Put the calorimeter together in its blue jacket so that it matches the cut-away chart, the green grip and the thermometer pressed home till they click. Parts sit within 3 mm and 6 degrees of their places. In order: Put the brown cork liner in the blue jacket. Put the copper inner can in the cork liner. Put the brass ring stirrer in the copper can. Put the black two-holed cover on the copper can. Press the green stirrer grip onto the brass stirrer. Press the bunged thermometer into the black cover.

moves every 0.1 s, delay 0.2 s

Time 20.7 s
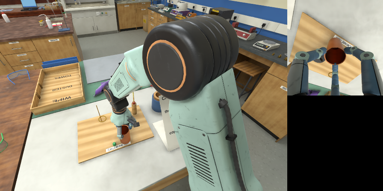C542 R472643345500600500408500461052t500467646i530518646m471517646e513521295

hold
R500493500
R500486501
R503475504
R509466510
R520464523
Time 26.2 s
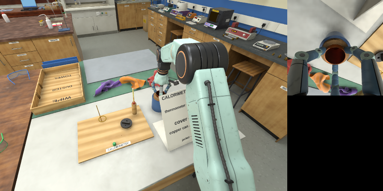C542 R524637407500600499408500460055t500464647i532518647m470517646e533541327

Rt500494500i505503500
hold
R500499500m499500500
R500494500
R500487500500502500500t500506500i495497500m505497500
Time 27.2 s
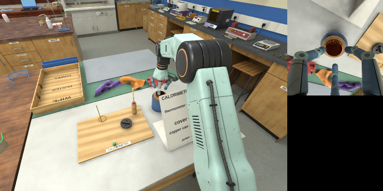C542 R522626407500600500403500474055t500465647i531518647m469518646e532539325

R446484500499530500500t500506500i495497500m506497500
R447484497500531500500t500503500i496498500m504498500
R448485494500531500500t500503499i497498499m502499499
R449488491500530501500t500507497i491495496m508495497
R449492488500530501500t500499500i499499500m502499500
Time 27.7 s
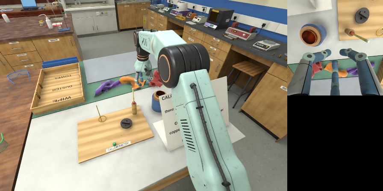C542 R494615407501600500405501530028t500479647i519511647m480512646e520542325

R449494483500531501500t500498501
R449496479500531500500
R451499475500531500500
R453502472500531501500i501501500
R454503468500530501500
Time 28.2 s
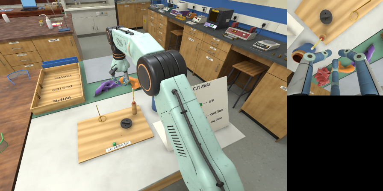C542 R466610400500600500437500578023t500481647i516509646m483510646e507546323

R456504464500530500500
R460506465500528500500
R465509469500526501500
R476515479500523501500
R486519488500519500500
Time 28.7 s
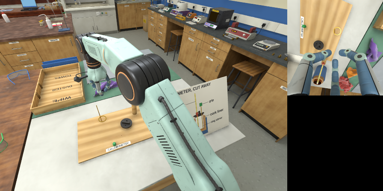C542 R441612382501600500489500599024t500480647i517510646m483510646e496545315

R494518495499512500500
R498513498500505501500
hold
R501501500
hold
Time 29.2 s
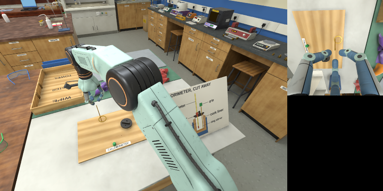C542 R434621375500600500518500598024t500480647i517510646m483510646e492546312

hold
hold
R500505500
R500511500
R499519500
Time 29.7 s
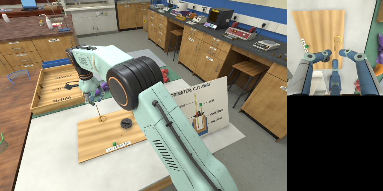C542 R434621375500600501518500598024t500480647i517510646m483510646e493545312

R499524500
R499525500
R500523500
R500516500
R500510500
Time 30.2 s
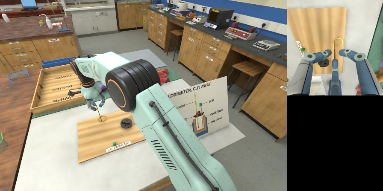C542 R434633375500600500518500598024t500480647i517510646m483510646e491548313

hold
R500501500
hold
Rt500505500i496498500m503498500
hold
Rt500505500i496498500m504498500
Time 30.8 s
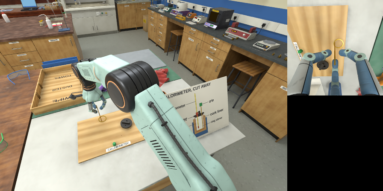C542 R434637375500600500518500598023t500481647i517510646m483510646e491549314

Rt500505500i496497500m504498500
Rt500505500i496497500m504498500
Rt500505500i496497500m504498500
Rt500505500i495497500m504498500
Rt500505500i495498500m504497500
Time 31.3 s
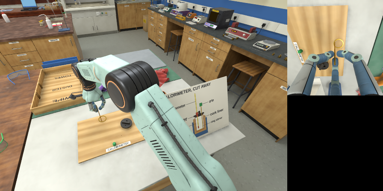C542 R434637375500600500518500598009t500489647i511506647m489507646e491549314

Rt500504500i495497500m504497500
Rt500501499i498499499m501499499
Rt500504497i495497496m505497496
Rt500506496i494497495m507496495
Rt500505498i495497497m505497497
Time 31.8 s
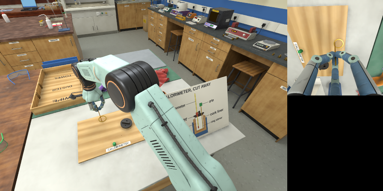C542 R434637375500600500518500598001t500493647i507504647m491505647e491549314

Rt500503499i497498498m504498498
hold
Ri496498498
hold
R500497500
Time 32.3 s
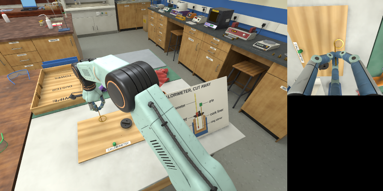C542 R434637375500600500518500598000t500494647i507504646m492505646e491549314

R501491501
R503480502499496500500
R506468503499487500500
R513462509500479500500
R525462518500474500500
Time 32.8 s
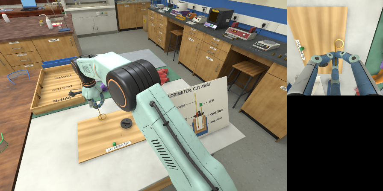C542 R434630376500600500513500599000t500494647i507504646m492505646e492548314

R536468527500472500500t500504498i495498498m505497498
R544479533500472500500i494498497m506496497
R548485533500474500500
R550486530500474500500t500505498
R551485526500474500500
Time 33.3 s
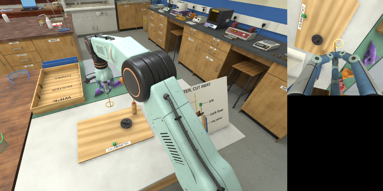C542 R452614389499600500464500593000t500494647i507504646m492505646e500544317

R553486525500474500500
R555486523500473500500
R554485519501473500500
R555485515501474500500
R556487512500474500500
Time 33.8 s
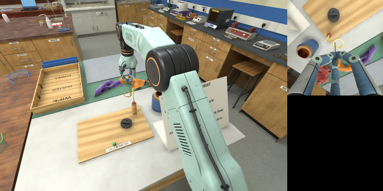C542 R481606402498600499424499565000t500495647i507504646m492505646e514541322

R557488510500474500500
R556489507501475500500
R552489505501477500500
R547489504500479499500
R538495503500481499500
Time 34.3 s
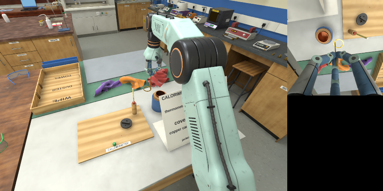C542 R512599408497600499402497522000t500495647i507504646m492505646e528537323

R528504502500483500500
R519511500500486500500
R510516500501488500500
R504517499501491500500
R501513499500495500500m507497496
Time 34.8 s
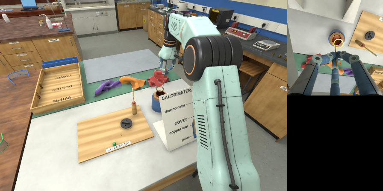C542 R528600409497600499401497489000t500495647i507504646m492505646e536536323

R500508500
R500504500
hold
hold
hold
